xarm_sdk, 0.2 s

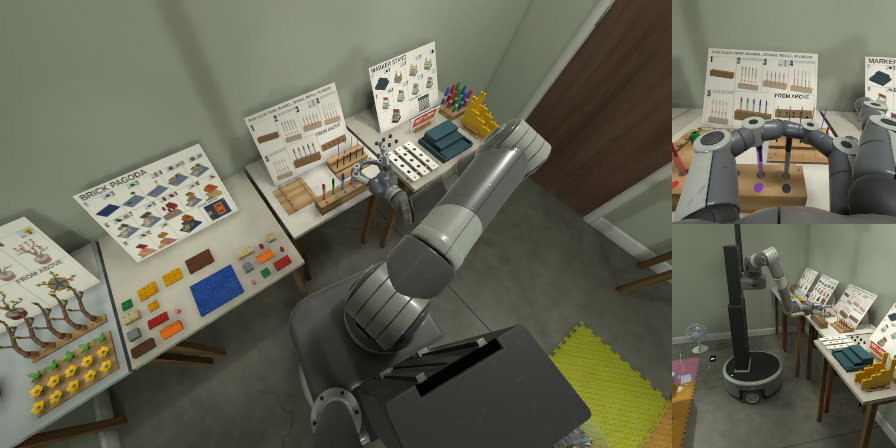R 606 -262 952, 99 17 -1, 17 -99 0, 0, tips 0 -12 157, 30 100 174, 0 5 159, -30 100 173. Base. Head -25 60. Camera 1 128 1701, 45 -21 -87, -42 -91 0
arm.set_servo_cartesian([605.6, -261.9, 951.8, -146.9, -89.6, -23.2])
arm.set_gripper_position(0)
arm.move_thumb(0.0, -12.0, 157.0)
arm.move_index(30.3, 100.4, 173.9)
arm.move_middle(0.0, 5.0, 159.2)
arm.move_ring(-30.3, 100.1, 173.3)
base.move(0.0, 0.0, 0.0)
head.move(-25.0, 59.9)

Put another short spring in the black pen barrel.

arm.set_servo_cartesian([605.8, -270.2, 948.7, -157.1, -89.5, -13.1])
arm.move_thumb(0.0, -9.6, 155.5)
arm.move_index(30.3, 101.1, 173.2)
arm.move_middle(0.0, 2.8, 157.4)
arm.move_ring(-30.3, 99.8, 173.4)
